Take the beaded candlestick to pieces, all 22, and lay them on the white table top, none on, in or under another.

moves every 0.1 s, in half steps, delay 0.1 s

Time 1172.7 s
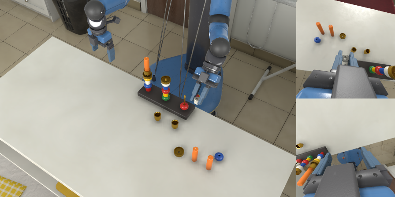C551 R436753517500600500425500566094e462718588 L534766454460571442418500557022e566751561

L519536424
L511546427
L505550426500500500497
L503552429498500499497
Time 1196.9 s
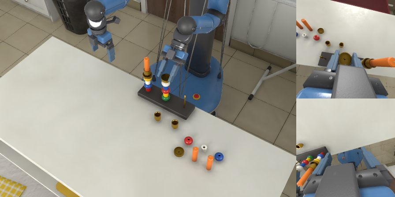C551 R436753517500600500425500566094e462718588 L501757485461571441417500556042e563754578

L524472481500500500497
L541484465
L557496451
L568502443500500500497
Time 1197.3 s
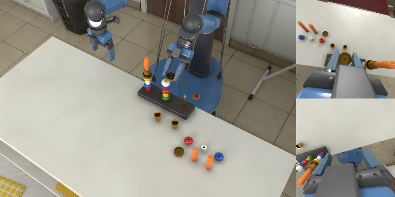C551 R436753517500600500425500566094e462718588 L510753478461571442417500556042e563754574

L571500442500500500497
L568496443
L566496444
L564500443
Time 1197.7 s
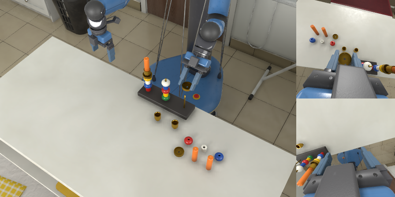C551 R436753517500600500425500566094e462718588 L525753465460571442417500557042e564752566

L562506442
L560514441
L559526443
L554536445
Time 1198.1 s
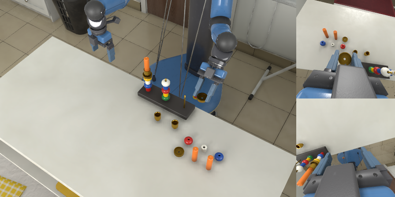C551 R436753517500600500425500566094e462718588 L539757452460571442418500557042e567750558

L548542444
L542550445
L540556449
L540560449
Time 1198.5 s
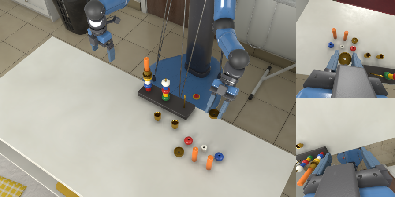C551 R436753517500600500425500566094e462718588 L549768439460571442418500557042e570748551

L543560448
L544558451
L539556455
L529554466
